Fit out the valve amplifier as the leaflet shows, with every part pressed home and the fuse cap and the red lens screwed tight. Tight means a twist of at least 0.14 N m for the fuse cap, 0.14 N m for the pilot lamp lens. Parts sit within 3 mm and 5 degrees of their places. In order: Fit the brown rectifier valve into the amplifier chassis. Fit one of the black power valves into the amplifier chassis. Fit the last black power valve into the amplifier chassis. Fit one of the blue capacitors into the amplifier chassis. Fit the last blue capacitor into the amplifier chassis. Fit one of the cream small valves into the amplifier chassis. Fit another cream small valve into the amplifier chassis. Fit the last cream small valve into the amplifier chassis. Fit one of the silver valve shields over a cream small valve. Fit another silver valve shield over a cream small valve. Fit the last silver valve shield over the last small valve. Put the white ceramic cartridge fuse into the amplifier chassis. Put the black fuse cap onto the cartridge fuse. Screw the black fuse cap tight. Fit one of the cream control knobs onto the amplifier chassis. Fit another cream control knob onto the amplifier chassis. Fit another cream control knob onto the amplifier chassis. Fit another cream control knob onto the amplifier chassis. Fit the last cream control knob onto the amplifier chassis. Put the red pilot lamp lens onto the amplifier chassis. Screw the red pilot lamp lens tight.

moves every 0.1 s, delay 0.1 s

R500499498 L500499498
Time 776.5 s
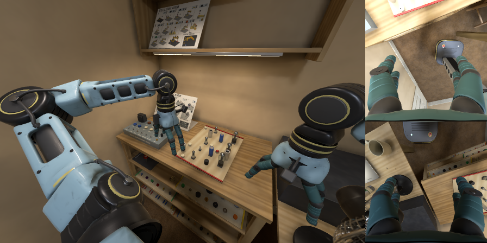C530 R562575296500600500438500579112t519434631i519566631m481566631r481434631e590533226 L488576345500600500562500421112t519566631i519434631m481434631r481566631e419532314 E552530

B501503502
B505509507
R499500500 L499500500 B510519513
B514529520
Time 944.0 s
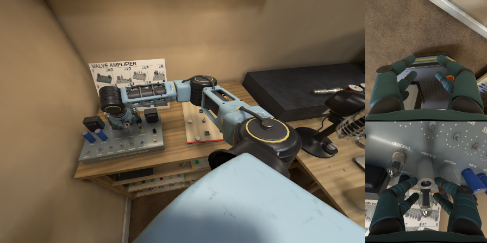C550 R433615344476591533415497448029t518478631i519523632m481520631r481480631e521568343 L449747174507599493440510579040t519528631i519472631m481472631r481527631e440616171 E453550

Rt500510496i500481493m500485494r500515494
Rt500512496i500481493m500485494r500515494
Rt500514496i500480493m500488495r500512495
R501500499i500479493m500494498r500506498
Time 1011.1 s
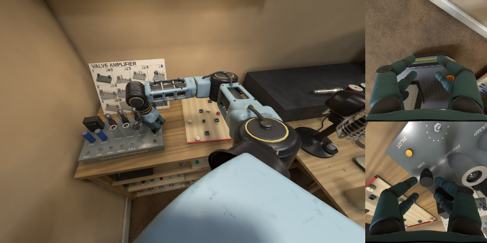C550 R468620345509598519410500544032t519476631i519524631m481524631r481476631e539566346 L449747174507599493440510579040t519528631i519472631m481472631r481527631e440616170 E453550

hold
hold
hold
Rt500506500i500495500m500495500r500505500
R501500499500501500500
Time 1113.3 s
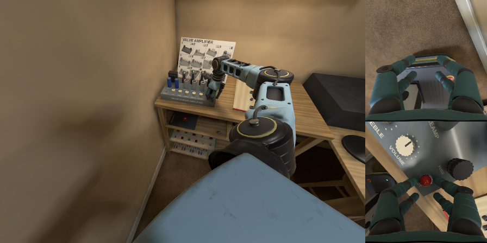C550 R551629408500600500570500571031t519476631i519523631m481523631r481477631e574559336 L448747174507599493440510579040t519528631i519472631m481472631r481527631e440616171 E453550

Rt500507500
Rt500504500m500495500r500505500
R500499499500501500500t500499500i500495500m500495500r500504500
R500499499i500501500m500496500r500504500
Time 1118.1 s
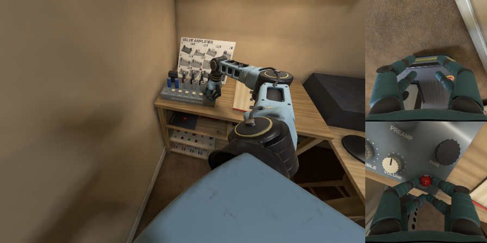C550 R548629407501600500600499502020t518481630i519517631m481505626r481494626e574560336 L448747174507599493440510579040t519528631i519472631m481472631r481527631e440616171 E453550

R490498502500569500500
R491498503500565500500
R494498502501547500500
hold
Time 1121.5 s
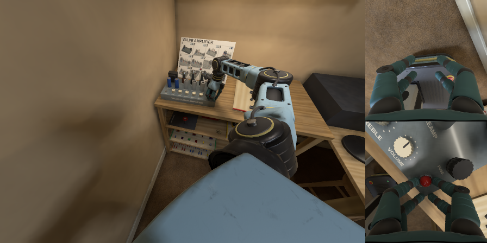C550 R551629408500600500579500561020t518481631i519518631m481506627r481494627e575560336 L448747174507599493440510579040t519528631i519472631m481472631r481527631e440616171 E453550

R491498495501563500500t500517494i500475489m500488494r500512494
R490498497500567500500
R489498499500568500500
R489498501500568500500e493501504
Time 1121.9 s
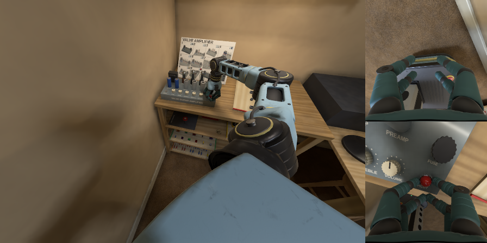C550 R547629407500600499600500492020t518482631i519518631m481505627r481494627e574560337 L448747174507599493440510579040t519528631i519472631m481472631r481527631e440616171 E453550

R490498503501568500500
R493499503501557500500
R496499502501536500500
hold
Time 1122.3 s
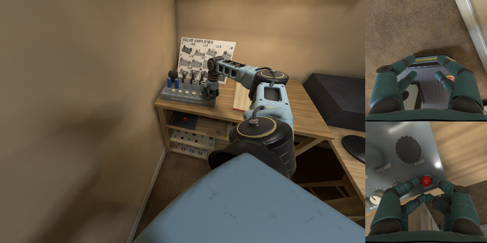C550 R545629408500600500574500433020t518482631i519518631m481505627r481494627e572561338 L449747174507599493440510579040t519528631i519472631m481472631r481527631e440616171 E453550

R500498499500505500500
hold
hold
Rt500513496i500480492m500491496r500509496
R501498498500496500500t500504499i500493498m500497499r500503499
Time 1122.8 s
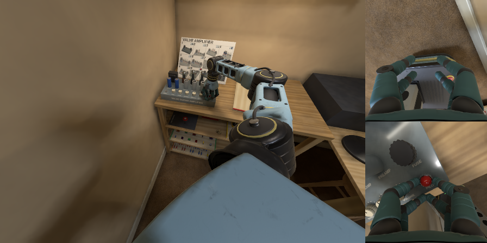C550 R544629408500600499571499429020t518482631i519518631m481505627r481494627e572561338 L448747174507599493440510579040t519528631i519472631m481472631r481527631e440616171 E453550

R504498496500478500500t500499500i500501500m500501500r500499500
R507499495500457500500t500497500i500503500m500503500r500497500
R509499495500441500500t500496500i500505500m500505500r500495500
R510499495500434500500t500495500i500505500m500511502r500489502
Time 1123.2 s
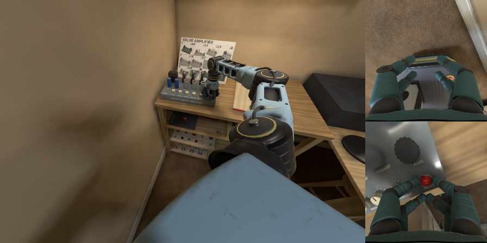C550 R546629407500600499588499452025t518479631i519520631m481508628r481492627e573560337 L448747173507599493440510579040t519528631i519472631m481472631r481527631e440616171 E453550

R510499498500432500500i500503500m500513503r500488503
R510499500500432500500t500499500m500511503r500489503
R510499502500432500500t500501500m500508502r500492502
R509499503500435500500
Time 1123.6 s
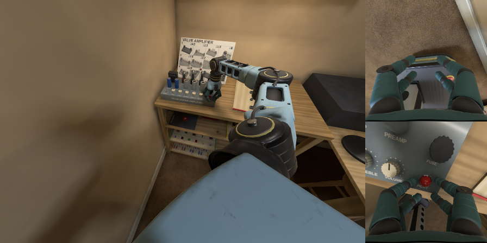C550 R549629407501600500596499527032t518475631i519523631m481520630r481480630e574560336 L448747174507599493440510579040t519528631i519472631m481472631r481527631e440616171 E453550

R506498502500453500500
R503499501
hold
hold
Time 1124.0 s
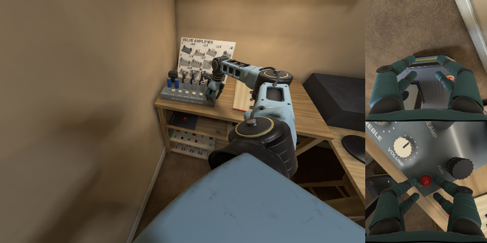C550 R551629408501600500571500570031t518476631i519523631m481523631r481477631e574560336 L448747174507599493440510579040t519528631i519472631m481472631r481527631e440616171 E453550

hold
hold
Rt500505500i500494500m500496501r500504501
Rm500496501
Rt500505500i500494500m500495500r500504500
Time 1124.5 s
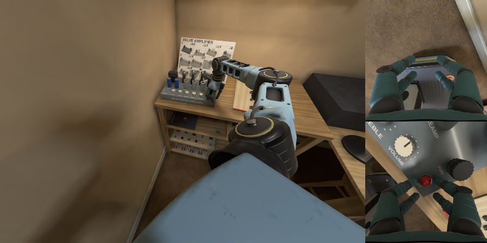C550 R551629408501600500571500570025t518479631i519520631m481521632r481479631e574560336 L448747174507599493440510579040t519528631i519472631m481472631r481527631e440616171 E453550

Rt500501500i500495500m500494500r500506500
Rt500504499i500494498m500494498r500506498
R500499498500504500500t500510496i500485494m500486494r500514495
R497499496500522500500t500516493i500477489m500480490r500520490
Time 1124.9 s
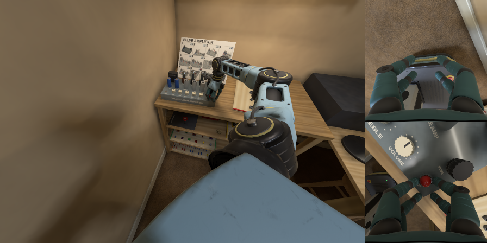C550 R551629408501600500572500570021t518480631i519518631m481513630r481486630e574560336 L448747174507599493440510579040t519528631i519472631m481472631r481527631e440616171 E453550

R494499495501543500500t500517493i500476488m500481490r500519490
R491498494501559500500t501517494i500475489m500487494r500513494
R490498495501566500500
R489498498500568501500
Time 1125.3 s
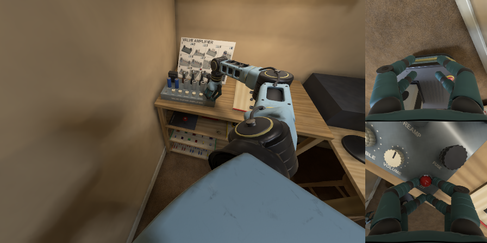C550 R549629407501600500598499521020t518481631i519517631m481505626r481494627e575560336 L448747174507599493440510579040t519528631i519472631m481472631r481527631e440616171 E453550

R489498500500568501500
R490498502500568500500e493501504
R491498503501565500500
R494498503501547500500
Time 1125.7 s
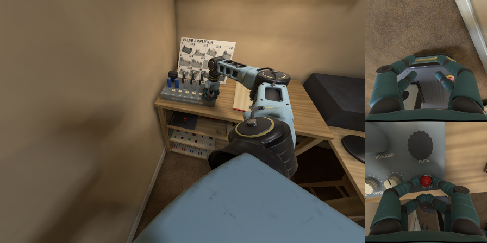C550 R545629407500600499585499447020t519482631i519518631m481505627r481494627e573560337 L448747174507599493440510579040t519528631i519472631m481472631r481527631e440616170 E453550

hold
R500498500500509500500
hold
hold
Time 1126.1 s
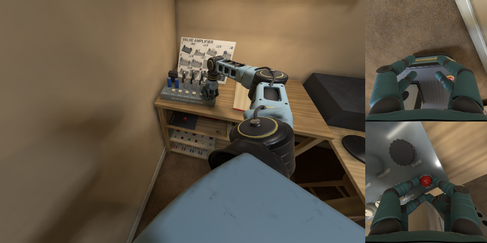C550 R544629408500600499571499430020t519482631i519518631m481505627r481494627e572561338 L448746174507599493440510579040t519528631i519472631m481472631r481527631e440616170 E453550

hold
Rt500508497i500486495m500494497r500506497
R501498498501496500500t500499500i500499500m500499500r500499500
R504498497501478500500t500498500i500502500m500502500r500498500
R507498495500457500500t500496500i500504500m500504500r500496500
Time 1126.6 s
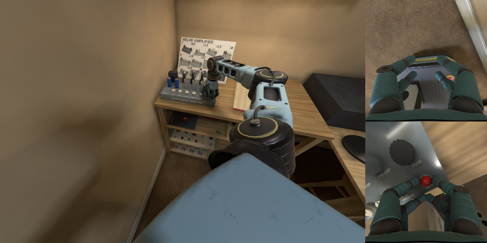C550 R545629408500600500575500434023t519479631i519519632m481506627r481492628e572560337 L448746174507599493440510579040t519528631i519472631m481472631r481527631e440616170 E453550

R509499495500441500500t500495500i500506500m500511502r500491502
R510499495500434500500t500495500i500504500m500513503r500488503
R510499497500432500500t500498500m500512503r500489503
R510499500500432500500t500501500m500509502r500492502
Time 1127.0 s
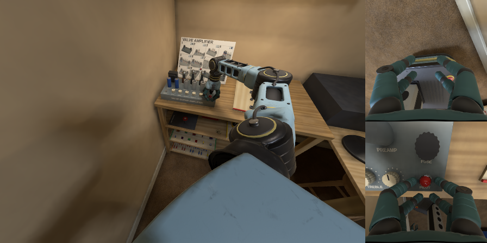C550 R548629407500600500600500498033t519474631i519524632m481518630r481482630e575559336 L448746174507599493440510579040t519528631i519472631m481472631r481527631e440616170 E453550

R510499502500432500500r500495501
R509499504500435500500
R507499503500453500500r500498500
R503499501
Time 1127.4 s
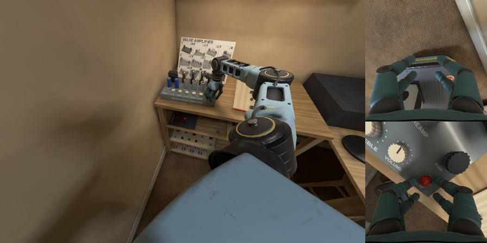C550 R551629408500600500576500565031t519476631i519524632m481522631r481478631e574560336 L448746174507599493440510579040t519528631i519472631m481472631r481527631e440616170 E453550

hold
hold
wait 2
Rt500505500i500494499m500496500r500504500
hold
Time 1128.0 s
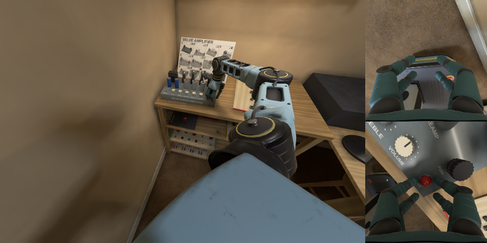C550 R551629408500600500571500571031t519476631i519524632m481522631r481477631e574560336 L448746174507599493440510579040t519528631i519472631m481472631r481527631e440616170 E453550

Rt500505500i500494499
Rt500499500i500495500m500496501r500504501
R500499498501501500500t500499500i500500501m500496501r500504501
R500499498501505500500i500501500r500504500
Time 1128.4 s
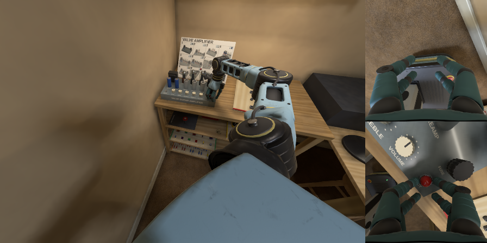C550 R551629408500600500571500571024t519479631i519519631m481518631r481482631e574560336 L448746174507599493440510579040t519528631i519472631m481472631r481527631e440616170 E453550

R497499496500522500500t500505499i500494498m500496498r500504498
R494499495500543500500t500511496i500484493m500488494r500512494
R491499495500558500500t500518494i500475489m500479490r500521490
R490499496500565500500t500517494i500475489m500481491r500519491
